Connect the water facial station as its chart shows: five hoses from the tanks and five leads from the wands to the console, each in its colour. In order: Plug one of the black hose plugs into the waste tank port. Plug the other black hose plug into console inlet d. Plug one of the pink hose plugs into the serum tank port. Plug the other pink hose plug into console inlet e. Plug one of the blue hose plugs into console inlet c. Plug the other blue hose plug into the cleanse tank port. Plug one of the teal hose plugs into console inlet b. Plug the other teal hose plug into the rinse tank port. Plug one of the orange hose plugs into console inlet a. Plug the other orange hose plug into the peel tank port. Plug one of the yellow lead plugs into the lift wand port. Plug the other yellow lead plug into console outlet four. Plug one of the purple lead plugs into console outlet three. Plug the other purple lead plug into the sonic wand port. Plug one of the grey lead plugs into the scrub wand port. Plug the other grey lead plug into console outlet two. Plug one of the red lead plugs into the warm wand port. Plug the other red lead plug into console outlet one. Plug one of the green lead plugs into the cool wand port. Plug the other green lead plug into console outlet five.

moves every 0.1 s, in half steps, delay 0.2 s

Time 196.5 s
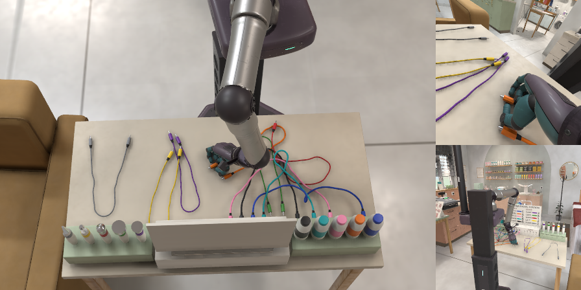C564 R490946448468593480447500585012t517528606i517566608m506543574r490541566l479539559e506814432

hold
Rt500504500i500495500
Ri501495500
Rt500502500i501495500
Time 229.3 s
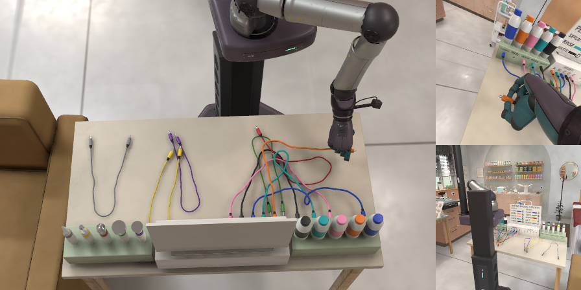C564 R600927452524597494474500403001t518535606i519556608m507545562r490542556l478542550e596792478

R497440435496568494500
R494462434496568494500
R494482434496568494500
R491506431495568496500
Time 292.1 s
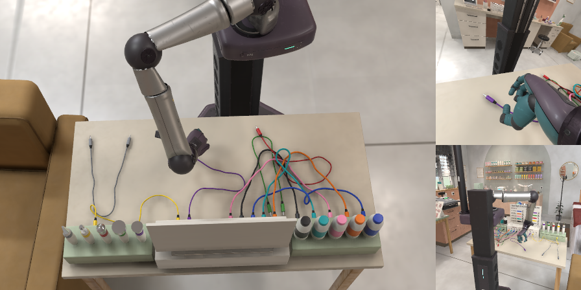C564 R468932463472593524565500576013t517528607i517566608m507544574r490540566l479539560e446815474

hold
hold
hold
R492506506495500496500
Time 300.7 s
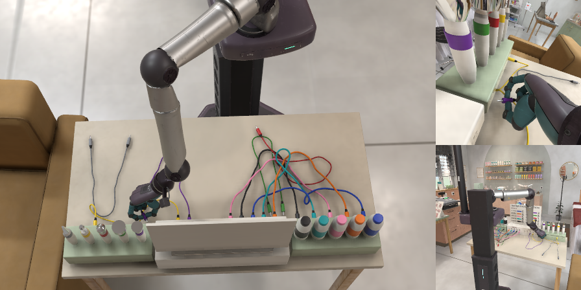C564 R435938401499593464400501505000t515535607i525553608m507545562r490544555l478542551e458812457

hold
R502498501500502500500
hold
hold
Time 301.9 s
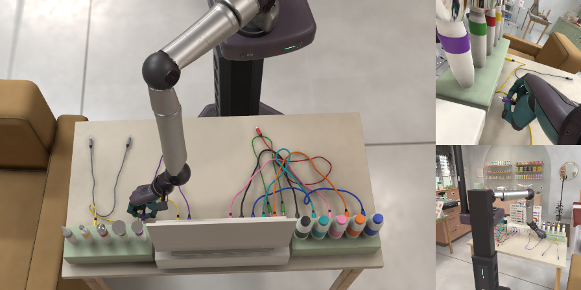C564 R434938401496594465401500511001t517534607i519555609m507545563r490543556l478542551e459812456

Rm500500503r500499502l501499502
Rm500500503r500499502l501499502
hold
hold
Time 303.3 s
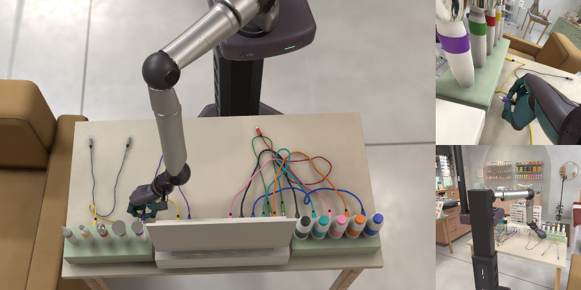C564 R434938401496594465401500511001t517534607i519555609m507545564r490543557l478542551e459812456

R506492494511484500500
R504494495
R504496495
R501498492
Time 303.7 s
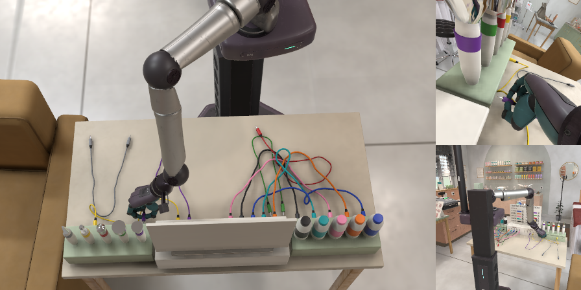C564 R435937400500596471400500502001t517534607i519555609m507545564r490543557l478542551e460810455

R501498490
R504498489
R503496491
Rt502509496i502492495m500500499r500500499
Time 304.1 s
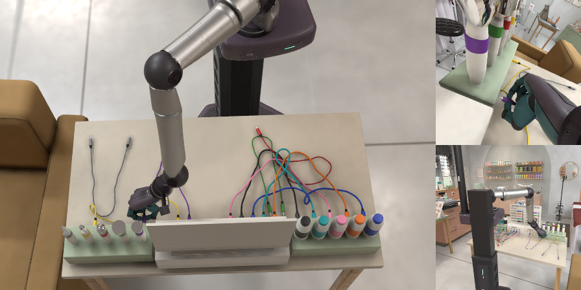C564 R435937398500596472400500501001t517534607i519555609m507545564r490543557l478542551e461810455

R501496496500500500500t502510495i502490494
Rt502511495i502489494
Rt502513494i502488493
Rt502514493i502487492
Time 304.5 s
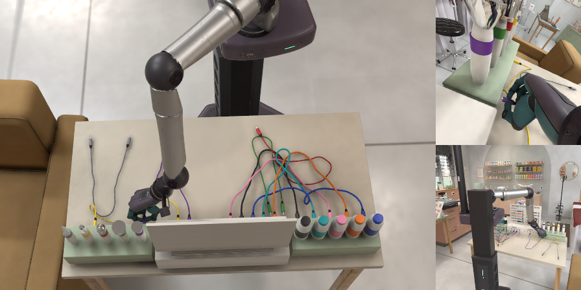C564 R435937397500596473400500501001t517534607i519555609m507545563r490543556l478542551e462810454

Rt502515492i501486491
hold
hold
R500498500
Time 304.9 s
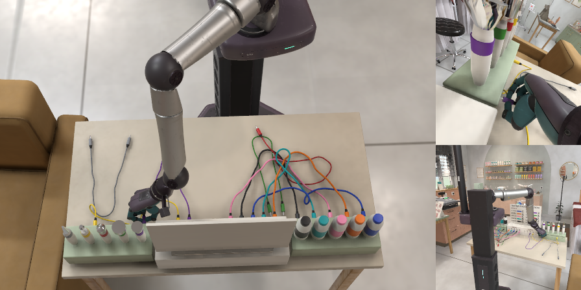C564 R435937397500596473400500501000t516535607i519555609m507545563r490543556l478542551e462810454

hold
R501498498
R500498494
R501498490
R503498486
R503498486
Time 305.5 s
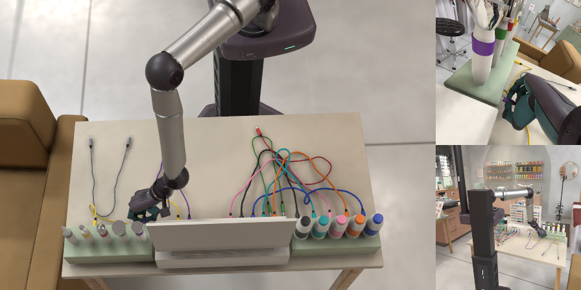C564 R435937397500596473400500501000t516535607i519555609m507545563r490543556l478542551e462810454

R503498486
R503498484
R504498482
R505498480
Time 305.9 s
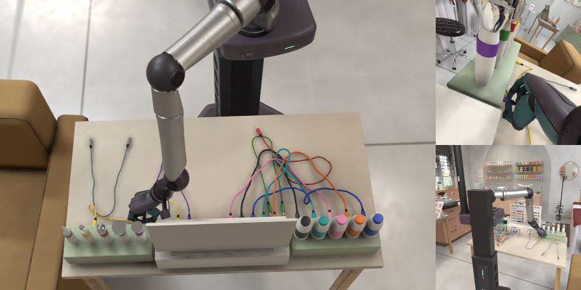C564 R436937396500596473400500501000t515535607i518555609m507545563r490543556l478542551e462811454

R505496479
hold
R504498482
R503498492
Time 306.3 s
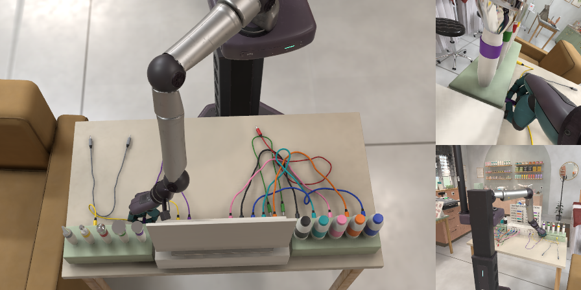C564 R436937395500596473400500501000t514535606i518555609m507545563r490543556l478542551e463811453

R503498499
R501498504
R501500509
R501500509
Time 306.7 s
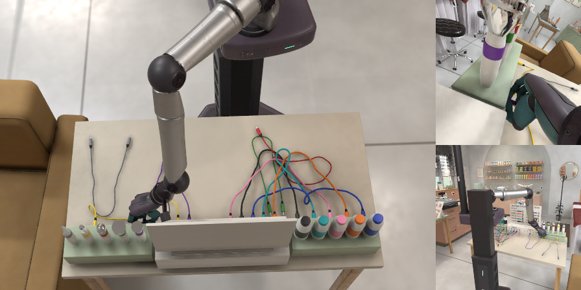C564 R436937394500596473400500501000t514535606i518555609m507545563r490543556l478542551e463811453

hold
Rt503510495i502489493
Ri502490494
Ri501488493
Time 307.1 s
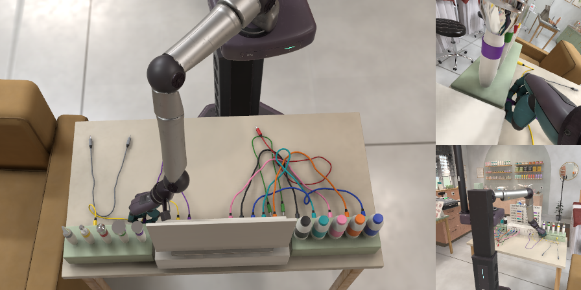C564 R436937394500596472400500500000t516535606i519555609m507545563r490543556l478542551e463811453

Rt502513493i500487491
Rt503514493i503486491
Rt503515492
Rt503513493i503487491m500500501
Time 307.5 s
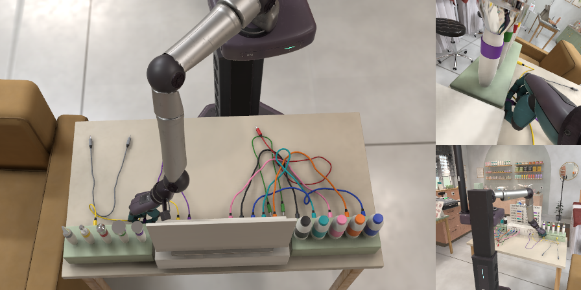C564 R436937395500596473400500500000t516535607i519555609m507545563r490543556l478542551e463811453

Rt502506497i501496495m500499504r500500503l501499503
Rt501497500i499507498m499499508r500498508l501497505
Rt501493500i499511499m500498507r500498506l501498507
Rt500491501i498511500m500500503
Rt500494500i499506500m500500502r500500502l500500504
Rt500498500i500501500m500500504r500500502l500500502
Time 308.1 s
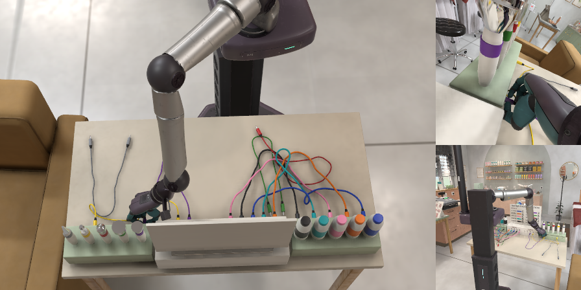C564 R436937395500596473400500500005t517532606i518561607m506544570r490541562l479539556e463811453

Rt500501500r500500502
R502490505r500500502
R501472509r500499501
R499454521500502500500
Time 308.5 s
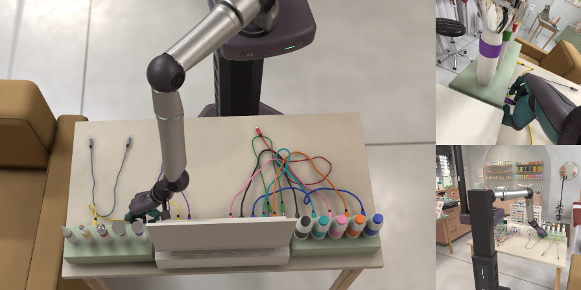C564 R436937395500596473400500501013t517527607i517567607m507543574r490541565l479539560e463811453

R498440542500504500500
R497440563500516500500e479436529
R494450570498536499500
R495464568498554499500
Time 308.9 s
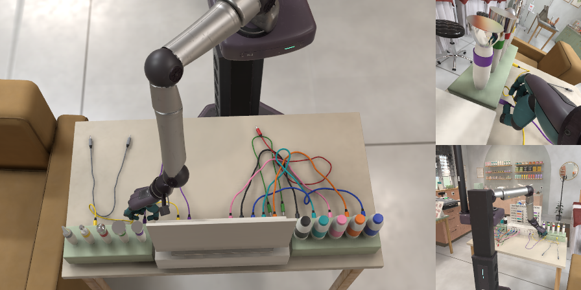C564 R436931398500596473400500501012t517528607i517566607m507543574r490540566l479539560e461804455

R493476561498564499500
R495482556499568502500
R493484550499570502500
R493484550499572502500
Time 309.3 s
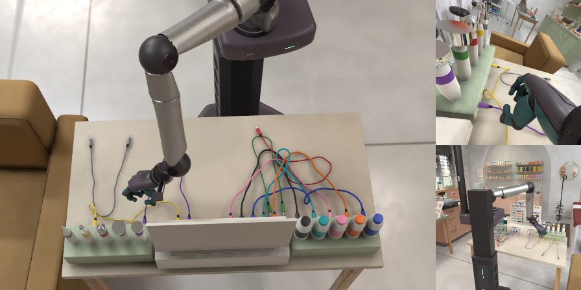C564 R434924409493596472404501528012t517528607i517566607m507543574r490540566l479539560e459797458

R493486549497572501500
R493486550497570501500
R493488550497570501500e485518512
R491490550499570502500e482522515
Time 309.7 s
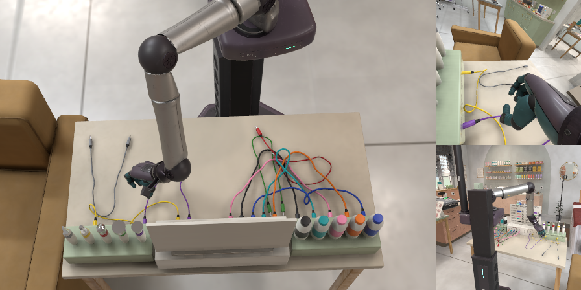C564 R432921418481595477423500564012t517528607i517566607m507543574r490540566l479539560e459798459

R491494550499570502500
R491494550499570502500
R493496549499570502500
R493498549499570502500
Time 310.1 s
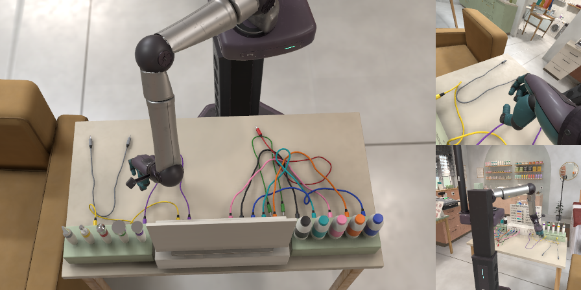C564 R430920426472595486456501590012t517528607i517566607m507543574r490540566l479539560e456801461

R491500548499570502500
R490502547501570503500
R489504549501568503500
R489506549501568503500
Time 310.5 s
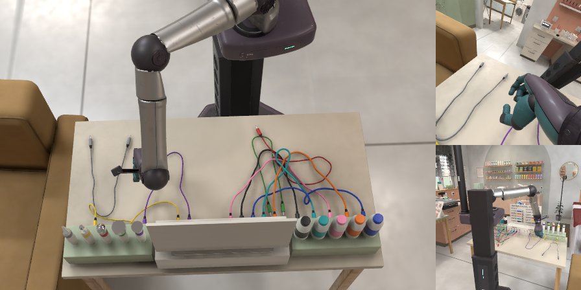C564 R428919435467594498497501600012t517528607i517566607m507543574r490540566l479539560e453805464

R491508550499570502500
R489508549499570502500
R489510549502570501500
R489512549502570501500
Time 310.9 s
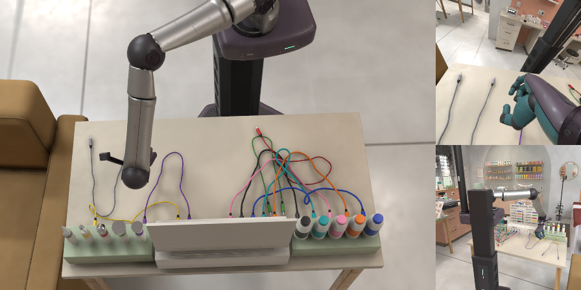C564 R426921443468594512537501593012t517528607i517566607m507543574r490540566l479539560e449810469

R489516549502568501500
R489516549501568503500
R491516550501570503500
R490514547502568501500
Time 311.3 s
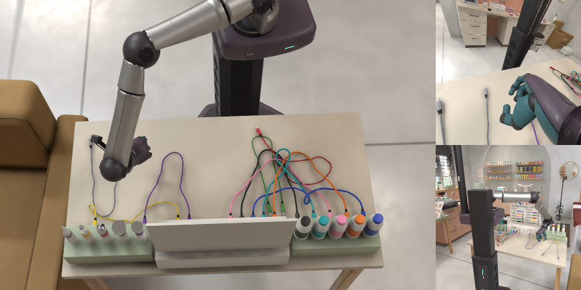C564 R424923452475593525572500569012t517528607i517566607m507543574r490540566l479539560e445816476

R490514545502564501500
R490512539502554501500
R493510531502542501500
R496506522500528500500
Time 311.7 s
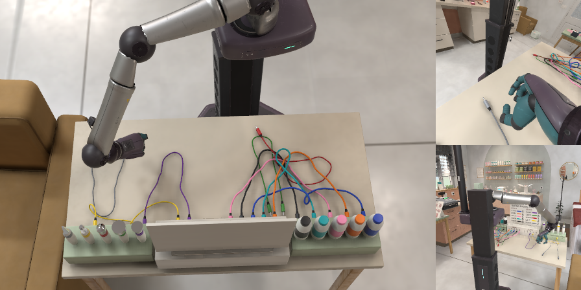C564 R423926460487593534594500535012t517528607i517566607m507543574r490540566l479539560e441821485

hold
hold
R502500501
hold
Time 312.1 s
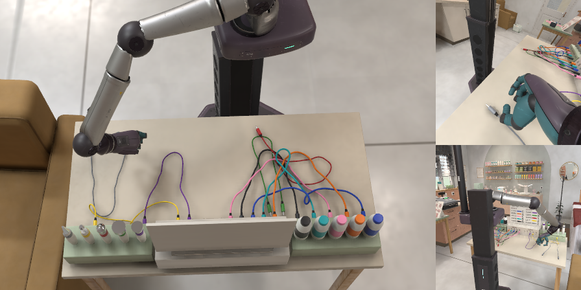C564 R422927465494593537599500516012t517528607i517566607m507543574r490540566l479539560e439824490

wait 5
R504500501
hold
hold
hold
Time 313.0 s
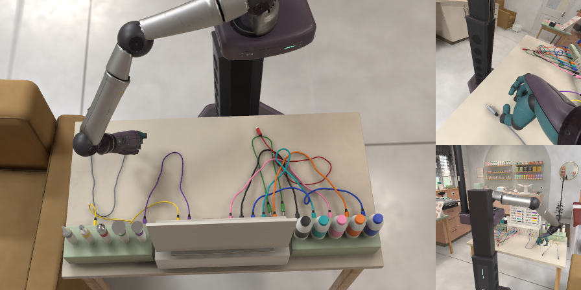C564 R422927465494593537599500516012t517528607i517566607m507543574r490540566l479539560e439824490

hold
B499493500
B496480500
B493465500
B491454500
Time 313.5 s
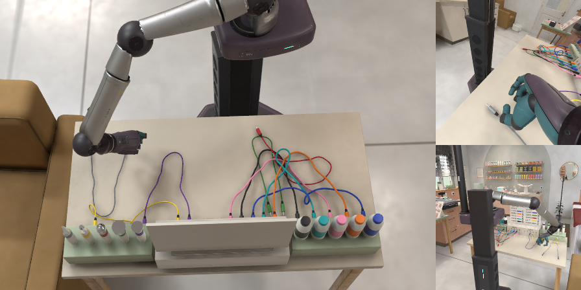C564 R421927464493593537599501516012t517528607i517566607m507543574r490540566l479539560e438824490

B491450500
B491452500
B492459500
R506496502 B494470500
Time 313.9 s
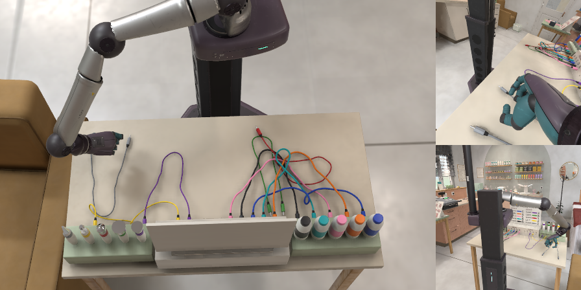C564 R400928464494593537599500516012t517528607i517566607m507543574r490540566l479539560e420824489

B497485500
hold
hold
hold
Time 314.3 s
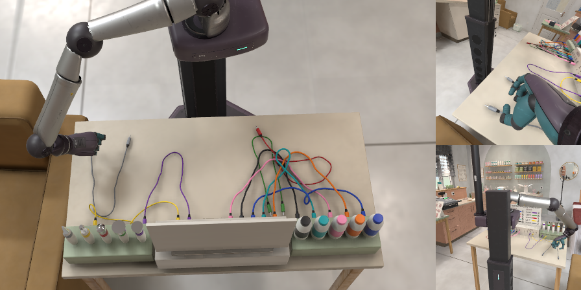C564 R388928464494593537599500516012t517528607i517566607m507543574r490540566l479539560e406823489

hold
hold
hold
hold
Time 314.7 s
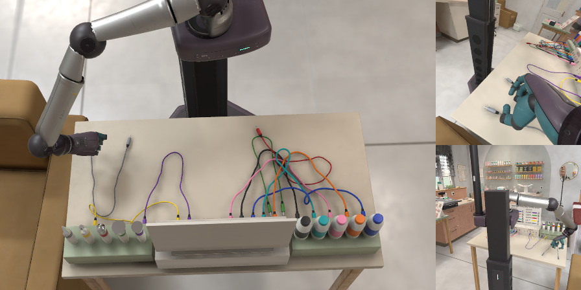C564 R389927464494593537599500516012t517528607i517566607m507543574r490540566l479539560e406824489

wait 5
R501502503
R497514509494500500500
R489532519488502498500
R479552531482502498500
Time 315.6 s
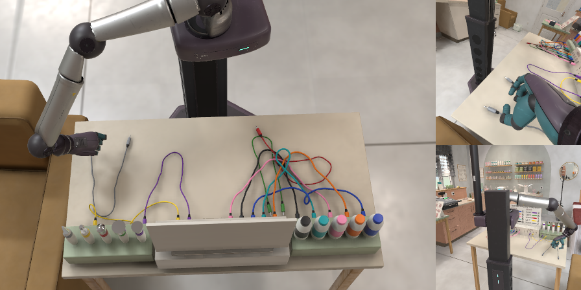C564 R389927464494593537599500516012t517528607i517566607m507543574r490540566l479539560e406824489

R475566536477504498500
R480570531479502499500
R488564521485502499500
R494548511
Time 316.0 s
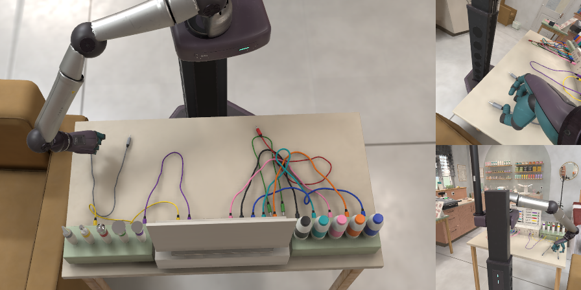C564 R386935467496596528599500514012t517528607i517566607m507543574r490540566l479539560e406829494

R499534504
hold
R502508501
hold
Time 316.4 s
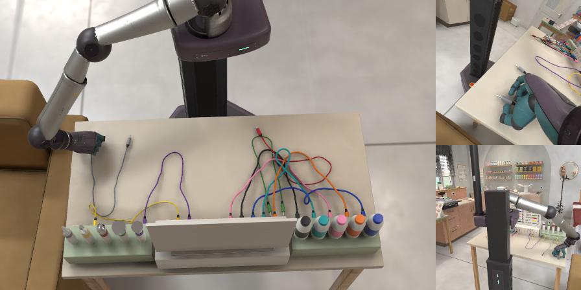C564 R384945470497597522599500513012t517528607i517566607m507543574r490540566l479539560e408838495

hold
hold
Rt500504500i500495500
hold
Rt500504500i500495500
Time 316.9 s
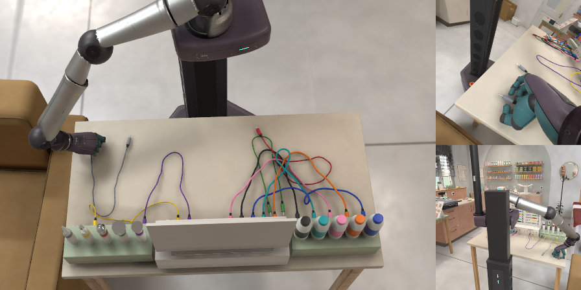C564 R384946470496597522599501513012t517528607i517566607m507543574r490540566l479539560e408839495

Ri500495500
Rt500502500i500495500
Rt500502500i501495500
Rt500503500i501495500
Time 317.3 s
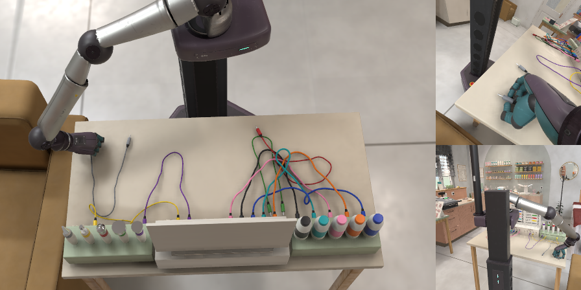C564 R384946470496597522599501513004t517532607i518559608m507543574r490540566l479539560e408839495

Rt500502498i500497498
Rt501508495i501492495m500500497r500501498l500500498
R501502503t502515491i503487490r500500497
Rt502516491i503486490m500500497r500500497l501500497
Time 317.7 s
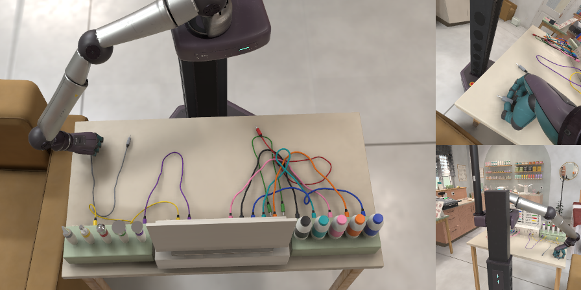C564 R384946470496597522599501513001t517533606i519556608m507543574r490540566l479539560e408839495

R502502501t502517492i503485491m500500497r500500497
R502502501t502516492m500500497r500500497l501501498
Rm500500497r500500497l501500498
R502504501i503484490m500500497r500500497l500500498
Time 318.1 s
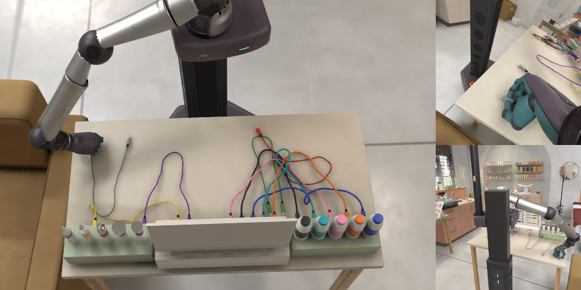C564 R384946470496597522599501513000t517536605i519556607m507543570r490540562l479539556e408839494

hold
R504502501m500500497r500501498l500500498
hold
hold
Rm500501498r499501498l500501499
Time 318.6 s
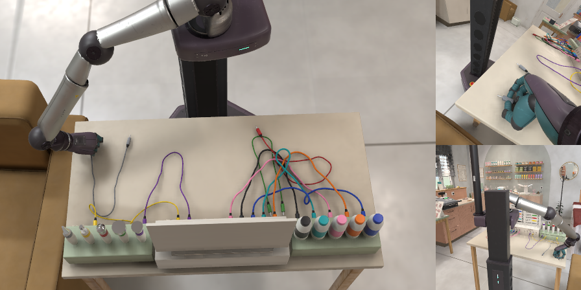C564 R384946470496597522599501513000t517536605i519555607m507543566r490540558l479540554e408839494

hold
hold
R503484499m500501499r500502499l500501499
R503462492500498500500
R502434477500490500500
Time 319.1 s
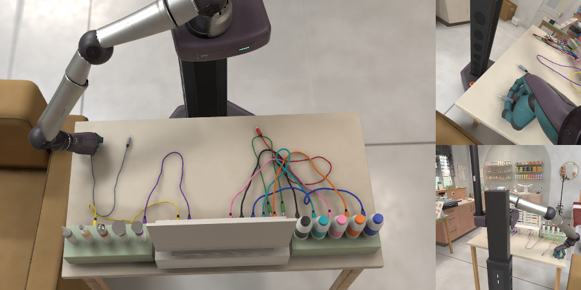C564 R384946470496597522599501513000t517535605i519555607m507544563r490542556l478541552e408839494

R503420463500476500500
R504426453502458501500
R507440451504442501500
R507454451504432501500
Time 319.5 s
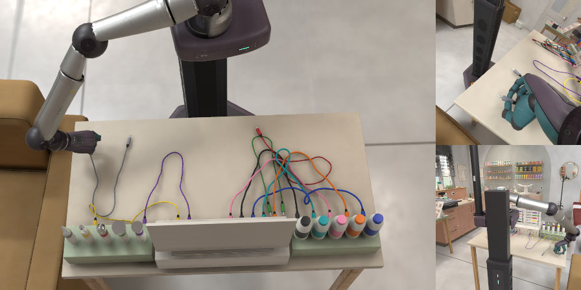C564 R384936465494597522598501522000t517535606i519555607m507545562r490543556l478542551e406831494

R506460453504430501500
R505462455504428501500
R507462458503428503500
R507464458503428503500
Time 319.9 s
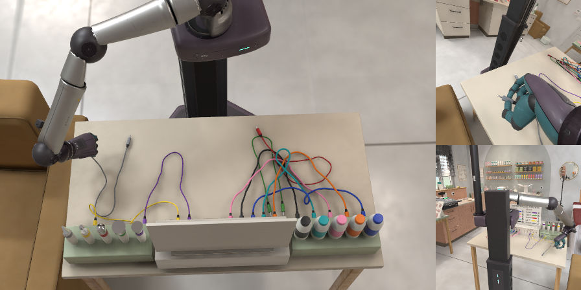C564 R385928457485597520582501558000t517535606i519555607m507545562r490543556l478542551e408823485

R505466457503428503500
R505470457503428503500
R505474457502428505500
R505478457501428504500
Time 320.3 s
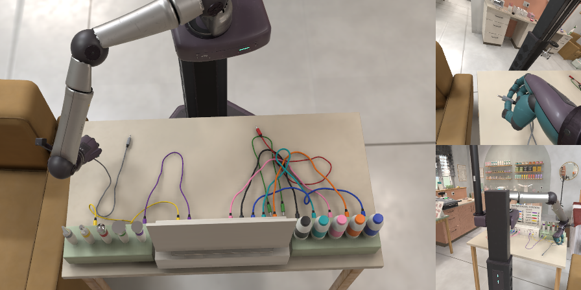C564 R385922449476596513550501587000t517535606i519555607m507545562r490543556l478542551e411815476

R504482459501428504500
R502486458501430504500
R502490458501430504500
R500496458499428504500
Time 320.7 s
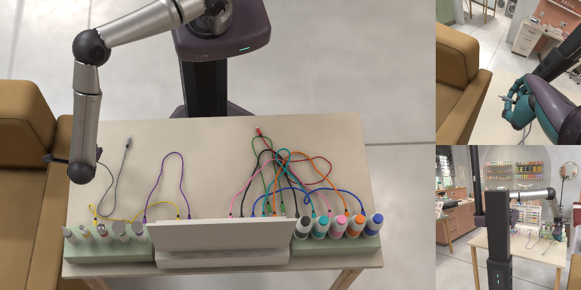C564 R385919441471596502509501600000t517535606i519555607m507545562r490543556l478542551e414807470

R500502458499428504500
R498506459499428504500
R498510459499428504500
R498514459497428503500
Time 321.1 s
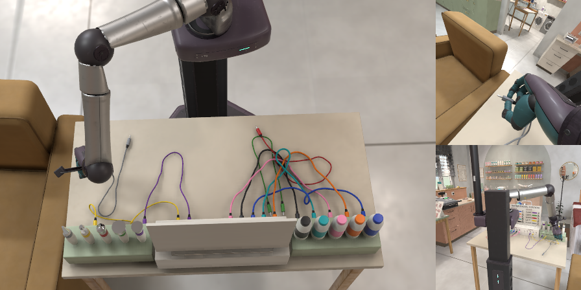C564 R385918433471595489467501594000t517535606i519555607m507545562r490543556l478542551e417801467

R498520459497428503500
R496524458497428503500
R496526458497428503500
R496528458495428502500
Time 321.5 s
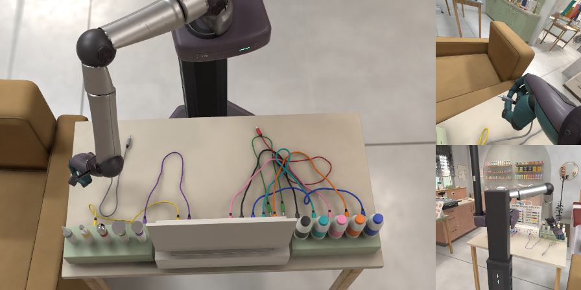C564 R384921425476594476430501572000t517535606i519555607m507545562r490543556l478542551e419799465

R496530458495428502500
R494530458495430502500
R495532456496432501500e488526511
R495538454496442501500e485542512
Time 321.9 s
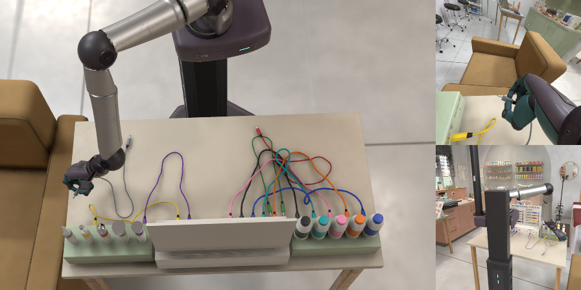C564 R383927416488593467407500536000t517535606i519555607m507545562r490543556l478542551e420800463

R497544454497454501500e488550511
R498544459497472501500e499552497
R499538466497486501500e504548489
R500524477e503532491
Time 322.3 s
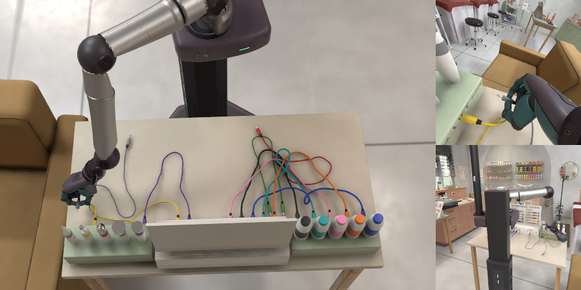C564 R383934408499593463400501503000t517535606i519555607m507545562r490543556l478542551e419805464

Re504518495
hold
R499498502
hold
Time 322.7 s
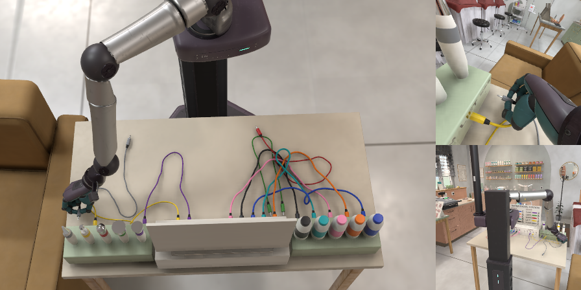C564 R383938404501593463400500499000t517535606i519555607m507545562r490543556l478542551e419812463

hold
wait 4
R503498492
R505500480
R505500474
